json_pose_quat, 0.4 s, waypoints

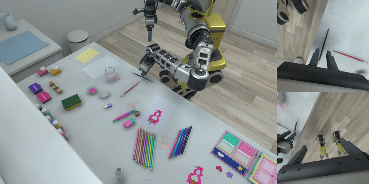R 337 52 195, 0 0 -100, 0 -100 0, 110. L 377 245 36, 21 -15 -97, 57 82 0, 24. Camera 430 1083 837, -1 -65 -76, -100 3 -1
{"right": {"position": [0.337, 0.052, 0.195], "rotation": [0.000, -1.000, 0.000, 0.000], "gripper": 0.110}, "left": {"position": [0.377, 0.245, 0.036], "rotation": [0.124, 0.297, 0.946, -0.039], "gripper": 0.024}}

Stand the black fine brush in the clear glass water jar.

{"right": {"position": [0.337, 0.052, 0.194]}, "left": {"position": [0.379, 0.243, 0.017], "rotation": [0.126, 0.296, 0.946, -0.043]}}
